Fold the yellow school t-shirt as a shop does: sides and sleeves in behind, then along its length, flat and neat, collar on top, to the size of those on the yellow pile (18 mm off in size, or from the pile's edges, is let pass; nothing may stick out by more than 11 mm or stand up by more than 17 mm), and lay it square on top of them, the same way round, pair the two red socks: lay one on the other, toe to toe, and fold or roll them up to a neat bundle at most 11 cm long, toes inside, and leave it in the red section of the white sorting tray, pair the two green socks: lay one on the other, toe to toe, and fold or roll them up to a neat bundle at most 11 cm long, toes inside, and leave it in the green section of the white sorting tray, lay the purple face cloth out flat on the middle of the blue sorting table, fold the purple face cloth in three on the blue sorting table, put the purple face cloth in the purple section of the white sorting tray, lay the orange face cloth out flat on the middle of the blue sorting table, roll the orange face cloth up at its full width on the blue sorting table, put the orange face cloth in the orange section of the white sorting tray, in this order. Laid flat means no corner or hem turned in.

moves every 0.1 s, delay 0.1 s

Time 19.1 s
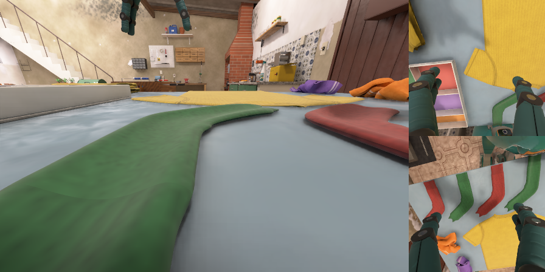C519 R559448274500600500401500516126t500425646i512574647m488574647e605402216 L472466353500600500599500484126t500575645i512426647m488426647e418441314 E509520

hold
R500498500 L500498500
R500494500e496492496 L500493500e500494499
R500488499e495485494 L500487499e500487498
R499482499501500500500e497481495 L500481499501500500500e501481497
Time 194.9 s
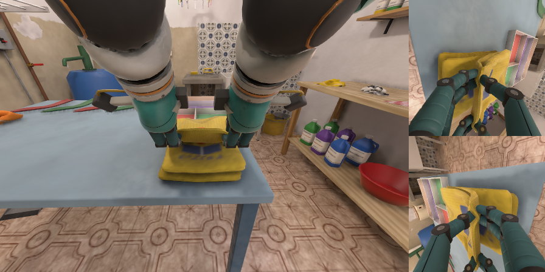C528 R514537320498578562503562422000t500490646i512506647m488507647e575446283 L483536318498578562497438578000t500512646i512495647m488495647e437433280 E500529

R500509494 L500509495501500500500
R500509494501500500500 L500509494502500500500e504507503
R500509494502501500500 L499509494e505507503
R501508495 L500509495501500500500e504507503
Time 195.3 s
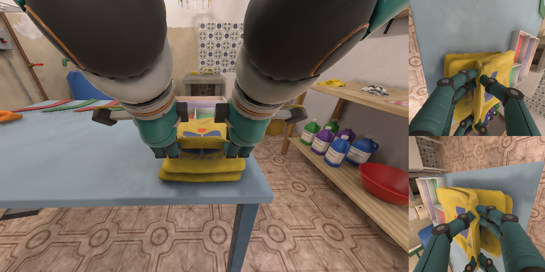C528 R514541317498577563503564423000t500490646i512506647m488507647e574450283 L483540316498577564497436577000t500512646i512495647m488495647e439436282 E500529

R501509495 L499510495
R500508495e496504502 L499509495
R500508495 L499508495
R500507496 L500506496e496511503
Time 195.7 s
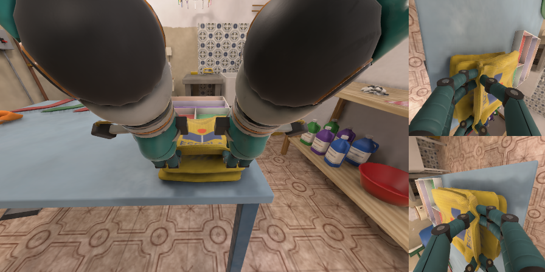C528 R514544315498577564502564423000t500490646i512506647m488507647e573452284 L483544314498577564497436577000t500512646i512495647m488495647e440439283 E500529

R501506498 L500504498e492512503
R501504499 L500504499e493510503
Le496507502
hold
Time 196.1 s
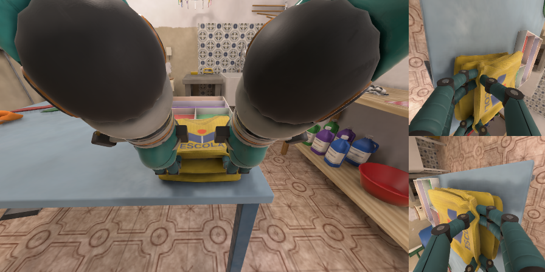C528 R515546314498576564502564424000t500489646i512506647m488508647e572453285 L483546313498577564497436577000t500512646i512495647m488495647e437443284 E500529

hold
R500502499
hold
hold
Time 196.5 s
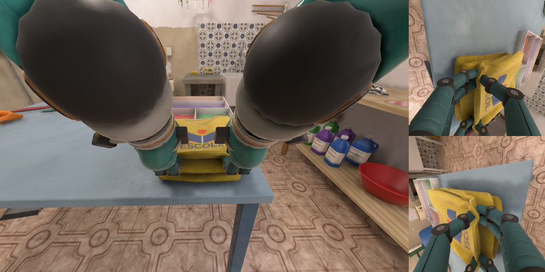C528 R515546314498576565502565424000t500489646i512506647m488508647e572454285 L483546313498577564497436577000t500512646i512495647m488495647e437443284 E500529

R501500499500499500500 L500499499501500500500
R501499498 L500498499
R500498500500499499500t500511495i500492496m500492496 L500497501t500489495i500507496m500507496
R500497504t500504497i500499498m500498498 L500496504t500495497i500500498m500500498
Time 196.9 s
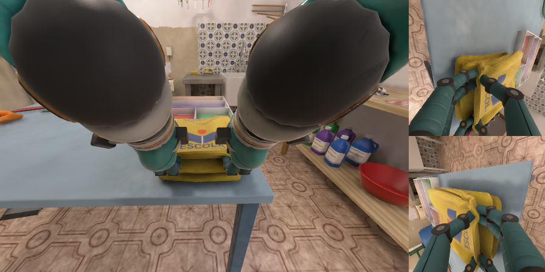C528 R515546314498576565503565424000t500489646i512506647m488507647e573453285 L483545313498576565497435576000t500512646i512495647m488495647e437443284 E500529

R500495506t500491499i500512499m500511499 L499495506t500508500i500486500m500487500
R500494506t500498500i500505500m500504500 L499494507t500501500i500494500m500495500
R499493506t500490500i500512500m500512500 L499494507t500509500i500486500m500488500
R499494505t500495500i500506500m500506500 L500495505t500505500i500495500m500495500
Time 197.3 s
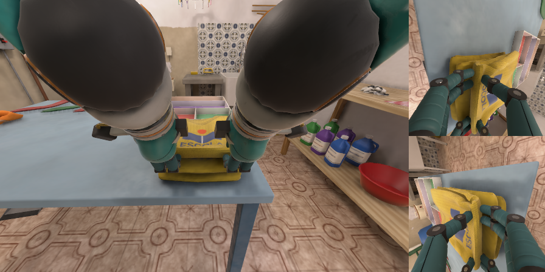C528 R515544316498576565504565424013t500484646i512515647m488515647e573451284 L483543315498576565497435576013t500516646i512486647m488486647e436441284 E500529

R500495504t500488500i500512500m500512500 L500496503t500514499i500488500m500489500
R500496501t500497500i500503500m500503500 L500496501t500504500i500497500m500497500
R500497497t500491500i500509500m500509500 L501498497t500509500i500490500m500490500
R500499493t500488500i500512500m500512500 L501499493t500511500i500487500m500487500
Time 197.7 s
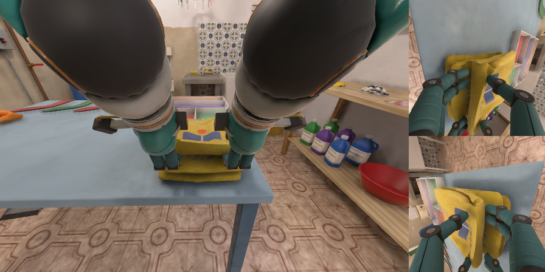C528 R515542317498576565504565424031t500475645i512523646m488523647e574450284 L483541316498576565497435576032t500526645i512477647m488477647e435440283 E500529

R500500490 L500500490e503498500
R500500488 L500500489e503498499
R500500489499500500500 L500500489499500499500e501498499
R500500490497500500500 L500499489497500499500
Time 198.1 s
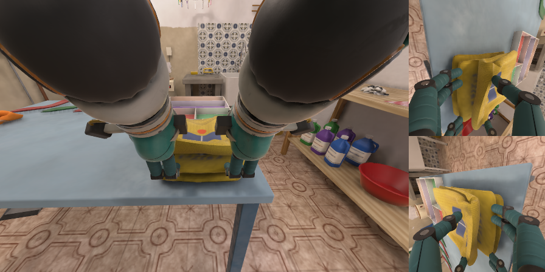C528 R515542312498576564504564424053t500464645i512534646m488534647e573450284 L483541311498576564497436576053t500536645i512465647m488466647e436440283 E500529

R500498491495500500500 L499498490495500500500
R499492494493500500500e501485497 L499492492493500500500
R500486497490500499500 L499486496490500500500
R501480501487500499500 L498479502487500500500
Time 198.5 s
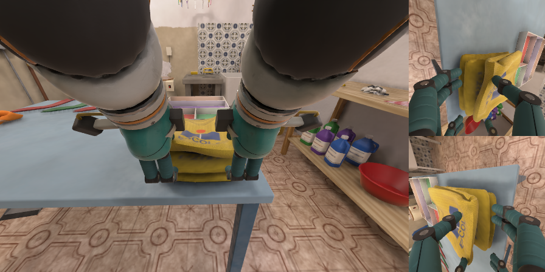C528 R515539309499583556504556417053t500464645i512535646m488535647e574445283 L482538308498583556497444583054t500536645i512465647m488465647e433434281 E500529

R502473506485500499500 L497473507485500500500e485469483
R504470511484501499500 L495470511484500499500e484471482
R506468517484501500500 L493469517484500499500
R507469524483500500500 L491470524484500499500t500499500
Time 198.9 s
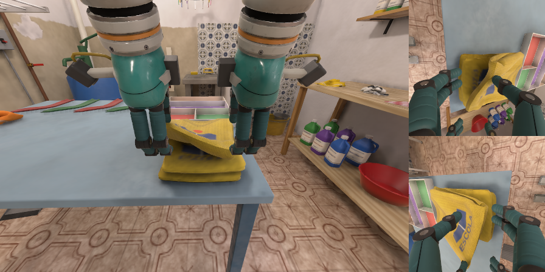C528 R516527313500593536504536407054t500464645i512535646m488535647e579434278 L480526312499593536497464593054t500536645i512465647m488465647e426423275 E500529

R506468532484500499500 L491470531484500499500
R505471536484500499500 L490472535483500500500
R504477536485499499500 L492478536484501500500
R504482535486499499500 L495483536486501499500
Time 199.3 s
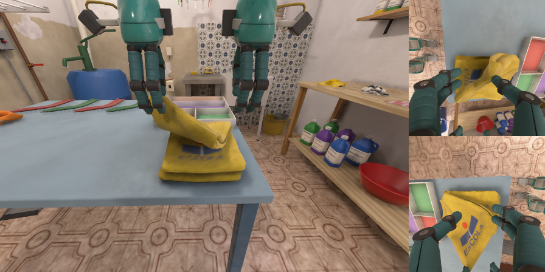C528 R519515325500599516504516401054t500464645i512535646m488535647e579434277 L477515324499599516496484599054t500536645i512465647m488465647e422426275 E500529

R504488529489500500500 L497488530489500499500
R503493521492500500500 L497492522492500500500
R502497511496500500500 L498496511496500500500
Lt500500501
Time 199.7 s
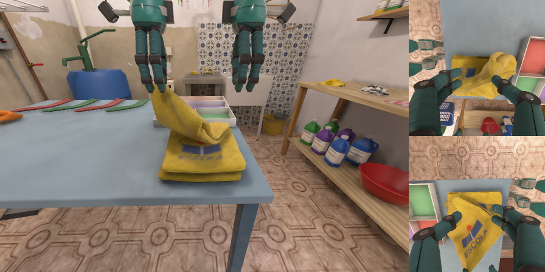C528 R520511336500600500504500400054t500464645i512535646m488535647e571441282 L476511335500600500497500600054t500536645i512465647m488465647e427435280 E500529

hold
R500500500500500499500
hold
hold
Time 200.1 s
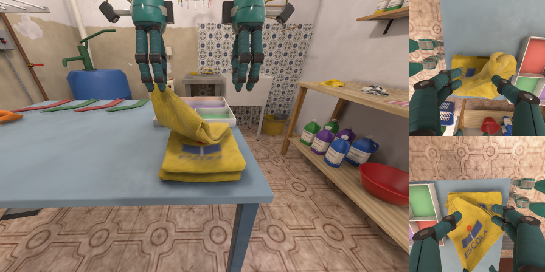C528 R520511336501600500504500400054t500464645i512535646m488535647e570441282 L475511335500600500496500600054t500536646i512465647m488465647e427435280 E500529

Lt500500499
hold
L501501497501500500500
L503502494502500500500
L504503492503500500500
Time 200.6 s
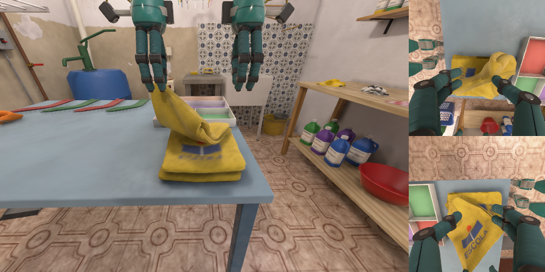C528 R520511336501600500504500400054t500464645i512535646m488535647e570441282 L476511334500600501496499600054t500536645i512465647m488465647e427434280 E500529

L504504490504500501500
L504505488504500501500
L505505488504500500500
L504505488504500500500
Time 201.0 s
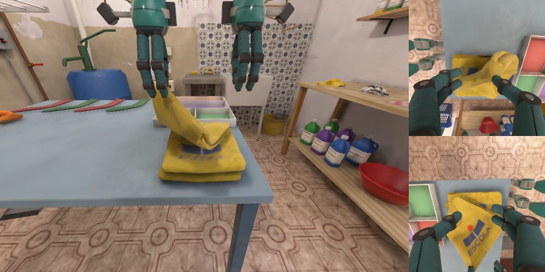C528 R520511336501600500504500400054t500464645i512535646m488535647e570441282 L477513331500600506496494600054t500536645i512465647m488465647e425432279 E500529

L504504488504500500500
L504505488504500500500
L504506488504500501500
L503506489504501501500
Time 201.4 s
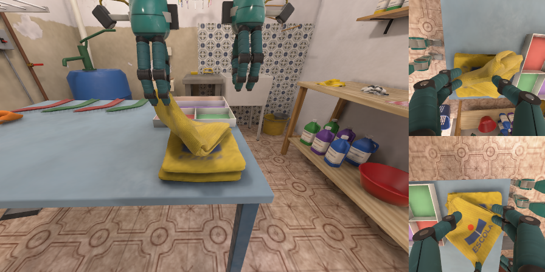C528 R520511336501600500504500400054t500464645i512535646m488535647e570441282 L479515325499599513497487599054t500536645i512465647m488465647e424428276 E500529

L503506489503501500500
L502507490503500500500
L503508490504500500500e504493497
L504507489504500500500
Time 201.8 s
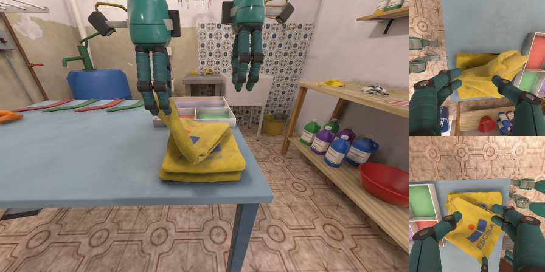C528 R520511336501600500504500400054t500464645i512535646m488535647e570441282 L480518321499598518497482598054t500536645i512465647m488465647e424426276 E500529

L504507489503500500500
L503508490503500500500
L502509491503500500500
L503508491504500500500
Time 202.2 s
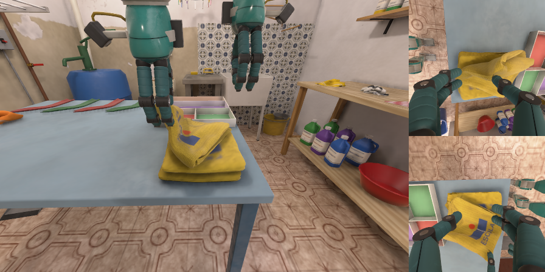C528 R520511336501600500504500400054t500464645i512535646m488535647e570441282 L482522316499597524497476597054t500536645i512465647m488465647e427424275 E500529

R500500500 L503509491504500500500
L502509491504500500500
L502509492503500500500
L502510492504500500500
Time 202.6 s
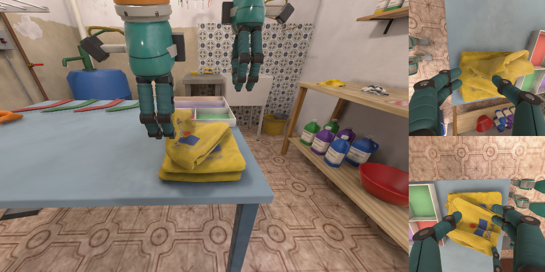C528 R520511336501600500504500400054t500464645i512535646m488535647e570441282 L483525313499596529497471596054t500536645i512465647m488465647e429423275 E500529

L502512492504500501500e512498501
L503511494504500501500e513499502
L504511495504500500500e512502503
L503512495505500500500
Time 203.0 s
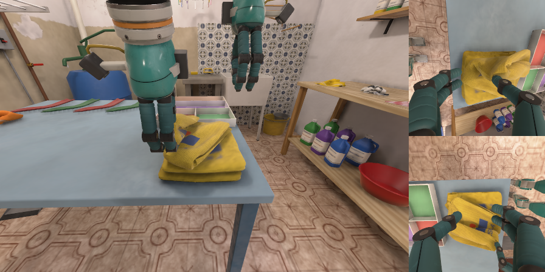C528 R520511336501600500504500400054t500464645i512535646m488535647e570441282 L484530310498594535497465594054t500536645i512465647m488465647e434423276 E500529

L502511495505500500500
L501512495504500500500
L501512495504500500500
L501513497504500500500
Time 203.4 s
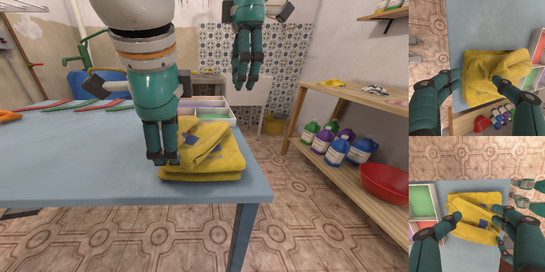C528 R520510336501600500504500400054t500464645i512535646m488535647e570441282 L485535308498591541497459591054t500536645i512465647m488465647e437426277 E500529

L501513498503500500500e508509504
L500512498503500500500
L500510497503500500500
L499512496502500500500
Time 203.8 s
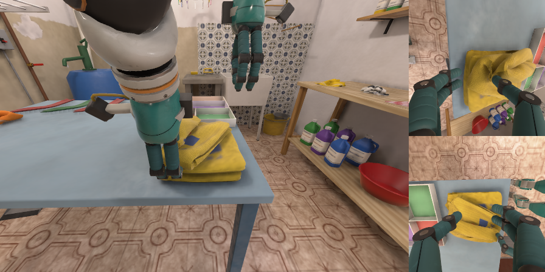C528 R520511336501600501504500400054t500464645i512535646m488535647e570441282 L485539307498589545497455589054t500536645i512465647m488465647e440429279 E500529

L499509499502500500500
L500507499
L500506499501500500500
hold
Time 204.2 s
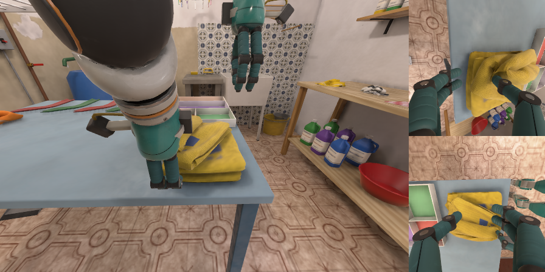C528 R520511336501600500504500400054t500464645i512535646m488535647e570441282 L485544306498588547497452588054t500536645i512465647m488465647e440434281 E500529

hold
hold
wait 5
L499497501
L499494502
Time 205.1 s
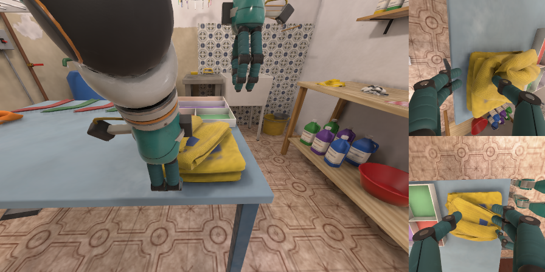C528 R520511336501600500504500400054t500464645i512535646m488535647e570441282 L485544307498588548497452588054t500536645i512465647m488465647e440434281 E500529

L498491502499500500500e499490496
L497489502498500500500e497487495
L495488503e494488494
L494488503499500500500
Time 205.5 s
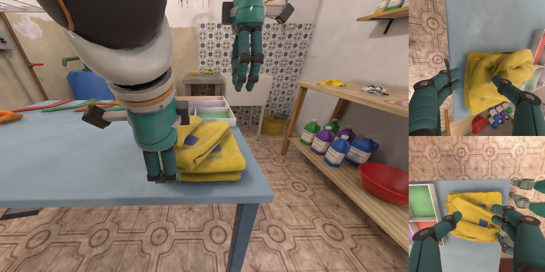C528 R520511336501600500504500400054t500464645i512535646m488535647e570441282 L483539308499589546497454588054t500536645i512465647m488465647e438429279 E500529

L494490502498500500500
L495492501
L495491501499500500500
L495491500499500500500
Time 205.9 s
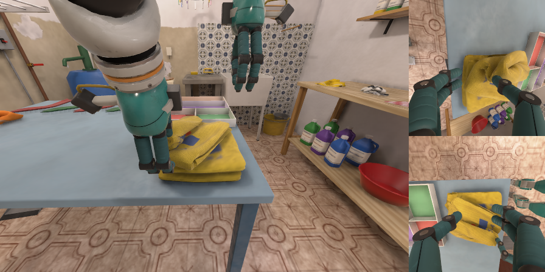C528 R520511336501600500504500400054t500464645i512535646m488535647e570441282 L481535308499589545497455589054t500536645i512465647m488465647e435425277 E500529

L494492499
L493492499
L491492499
L490493499
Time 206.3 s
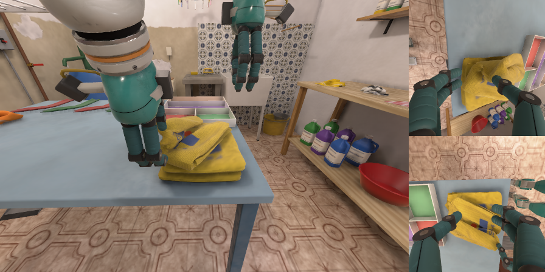C528 R520511336501600500504500400054t500464645i512535646m488535647e570441282 L478532308499590544497456590054t500536645i512465647m488465647e431422274 E500529

L489493500
L489494500
L489495499e484500496
L489496499e482502497
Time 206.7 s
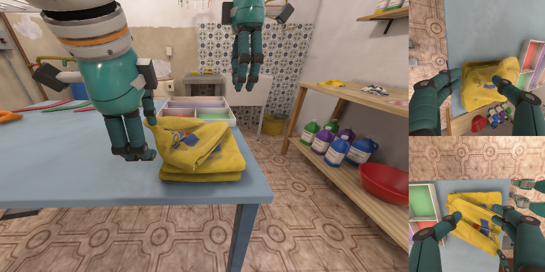C528 R520511336501600500504500400054t500464645i512535646m488535647e570441282 L473530308499590544497456590054t500536645i512465647m488465647e425421273 E500529

L489497499e484501497
L489499499
L490499499
L491500500e486505499
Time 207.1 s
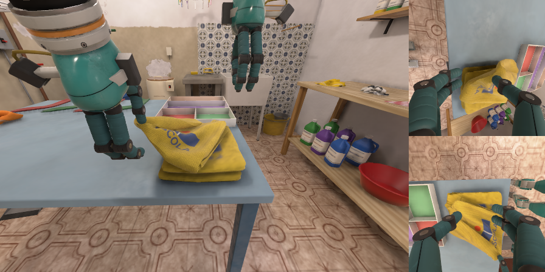C528 R520511336501600500504500400054t500464645i512535646m488535647e570441282 L469528307499590544497456590054t500536645i512465647m488465647e420421271 E500529

L490502498501500500500e484509500
L489504497e484510500
L489503497502499500500
L490505495502499500500
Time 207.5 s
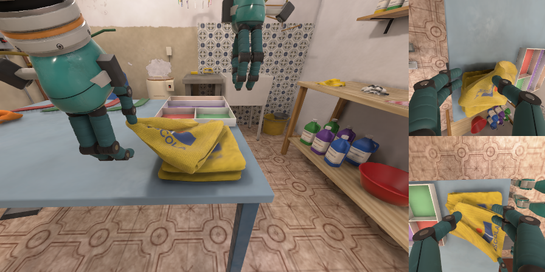C528 R520510336501600500504500400054t500464645i512535646m488535647e570441282 L464529306499589545497454589054t500536645i512465647m488465647e413424271 E500529

L491506494
L491507495501500500500
L492508495
L493507496501500500500
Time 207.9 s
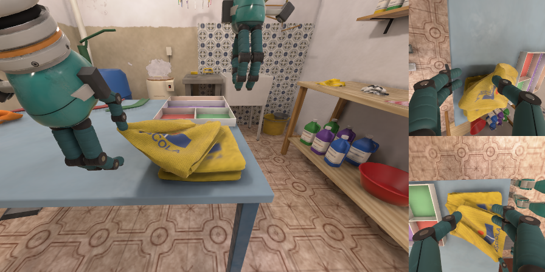C528 R520510336501600500504500400054t500464645i512535646m488535647e570441282 L461532304499588547497453588054t500536645i512465647m488465647e409427271 E500529

L495505497
L496504498e494507500
L498502499e495506500
L499500500501500500500
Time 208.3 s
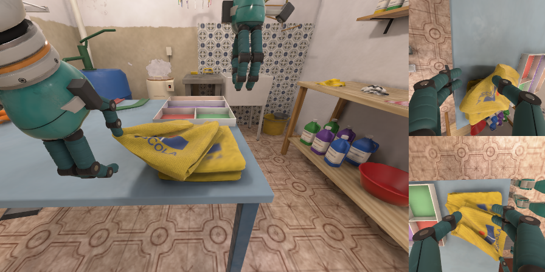C528 R520510336501600500504500400054t500464645i512535646m488535647e570441282 L459534303498588548497452588054t500536645i512465647m488465647e407429271 E500529

hold
hold
L501500500t500499501
hold
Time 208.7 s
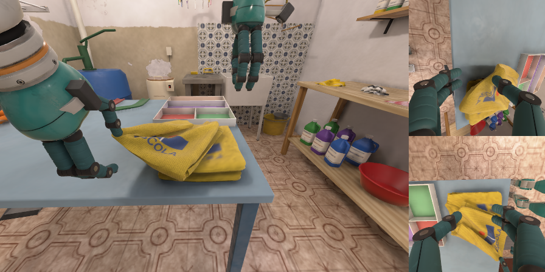C528 R520511336501600500504500400054t500464645i512535646m488535647e570441282 L459534303499588548497452588054t500536646i512465647m488465647e407430271 E500529

L500500500
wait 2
Lt500500499
L502500502 B499501500
L504500504 B497503501
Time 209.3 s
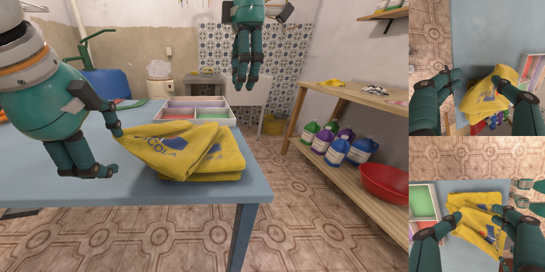C528 R520511336501600500504500400054t500464645i512535646m488535647e570441282 L459534304498588548497452588053t500535646i512465647m488465647e407430271 E500529

L505500505 B495505501
L506500506t500501500 B493506502
L509500508500501500500 B492508502
L511500509 B491509502
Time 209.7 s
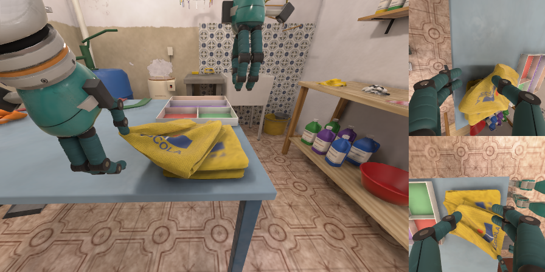C528 R520511336501600500504500400054t500464645i512535646m488535647e570441282 L462534307499588548497452588054t500536645i512465647m488465647e410431273 E500529

L511500510 B490509502
L511500511e514498505 B489510502
L513499512 B489511503
L513499512500501500500 B489511503
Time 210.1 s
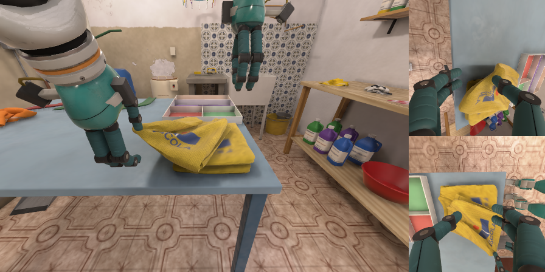C528 R520511336501600500504500400054t500464645i512535646m488535647e570441282 L467534311499588548498452588054t500536646i512465647m488465647e415430275 E500529

L512500512 B489510503
L512500511 B489510502
L512500510 B490510502
L511500510 B491509502
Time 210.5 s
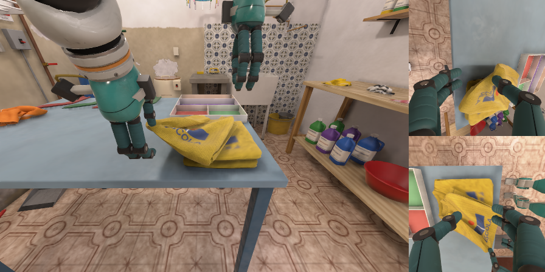C528 R520511336501600500504500400054t500464645i512535646m488535647e570441282 L473534316499588548498452588054t500536646i512465647m488465647e420431277 E500529

L509500509 B491508502
L508500508 B493506502
L506499505500501500500 B495505501
L505500504 B496504501
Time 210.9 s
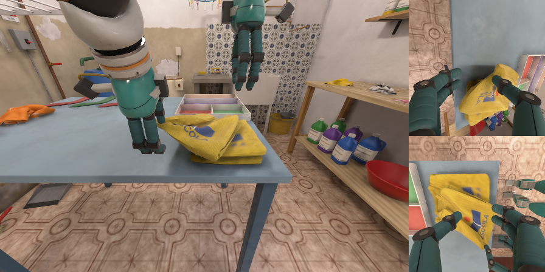C528 R520510336501600500504500400054t500464645i512535646m488535647e570441282 L476534319499588548499452588054t500536646i512465647m488465647e423432279 E500529

hold
L501500501
hold
hold
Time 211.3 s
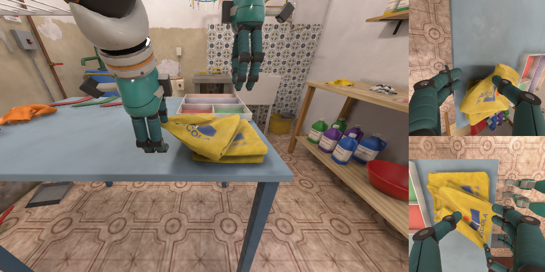C528 R520511336501600500504500400054t500464645i512535646m488535647e570441282 L477534320500588548499452588054t500536646i512465647m488465647e423432279 E500529

hold
hold
R500502498502500500500 L499501499
R500504496504501500500 L499503498
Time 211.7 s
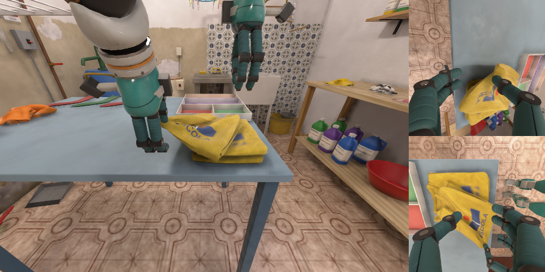C528 R520511336501600501504501400054t500464645i512535646m488535647e571441282 L477534320500588548499452588054t500536646i512465647m488465647e424432279 E500529

R500506493506501500500 L497504497
R500506491507501500500 L496505496
R500507490508501501500 L496506496t500499500
R500508491508502501500 L497507496
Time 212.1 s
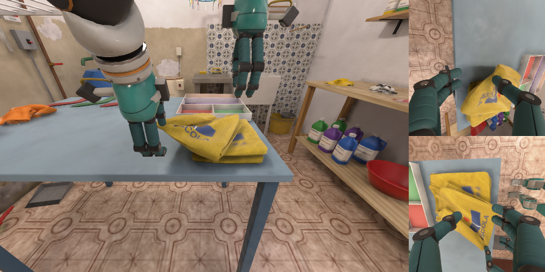C528 R520514333501599512503511401054t500464645i512535646m488535647e576438280 L476536318500588548499452588054t500536646i512465647m488465647e422434279 E500529

R499509491508502501500 L496506496
R498509491508501500500 L496505496
R498509490508501500500 L496505496
R497509489508502501500 L497505497t500500499
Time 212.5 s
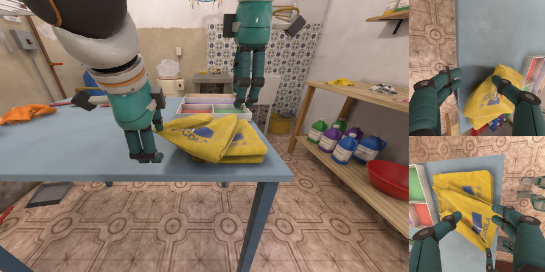C528 R519517329501597524500524403054t500464645i512535646m488535647e579435278 L474539317500588548499452588054t500536646i512465647m488465647e421436279 E500529

R497508490507501501500 L498505498
R497507491507500500500 L498505498
R497508492506500500500 L498504498
R497509491506500500500 L498504498
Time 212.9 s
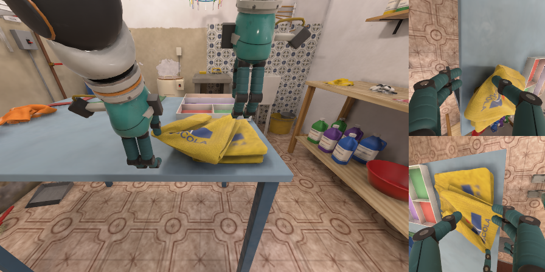C528 R518521325500594534499534406054t500464645i512535646m488535647e579434277 L473541316500588548499452588054t500536645i512465647m488465647e420437280 E500529

R496508491506500500500e495496500 L498504498t500500501
R496507492506500500500e493495500 L498504498
R494507492506500500500 L498504498
R493507491506500500500 L499503498
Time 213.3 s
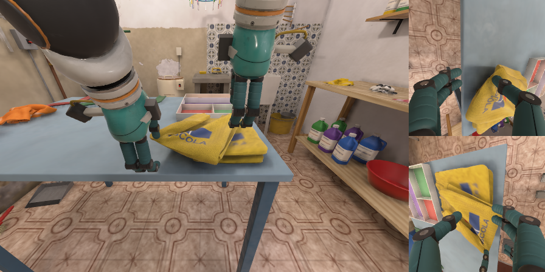C528 R516524322500591542499542409054t500464645i512535646m488535647e577432278 L472542315500588548499452588054t500536646i512465647m488465647e420438280 E500529

R493507490506500500500 L499503499e502500500
R493507490506500500500 L499503499
R493507491506500500500 L499503499
R493508491505500500500 L498504498
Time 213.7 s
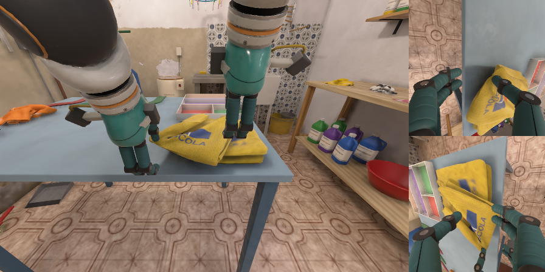C528 R513527318500586550499550414054t500464645i512535646m488535647e573433279 L472544314500588548499452588054t500536646i512465647m488465647e420439280 E500529

R493506493505500500500
R493505495505500500500 L499502500
R495504496
R497503497502500500500
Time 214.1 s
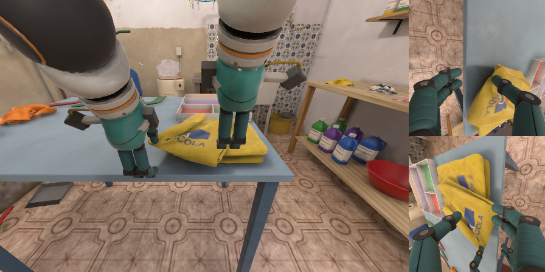C528 R510529316500583555499555417054t500464645i512535646m488535647e569435280 L471545314500588548499452588054t500536646i512465647m488465647e420440281 E500529

R498501498 L500500499
hold
hold
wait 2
R499503499501500500500t500501500i500499500m500499500
